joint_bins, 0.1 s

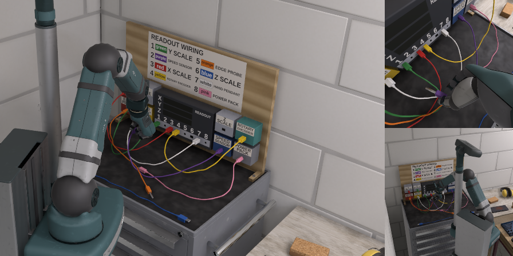R joints -86 30 101 31 112, 80 592 109, -52 50 -69, 73 -16 -66, 2, tips 17 28 126, 18 49 120, 5 40 64. Torso joints 732. Base. Camera 471 -1155 1118, -10 87 -48, 99 15 6

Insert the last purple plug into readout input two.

128 129 125 131 138 0 128 128 128 128 128 128 128 128 128 128 128 128 128
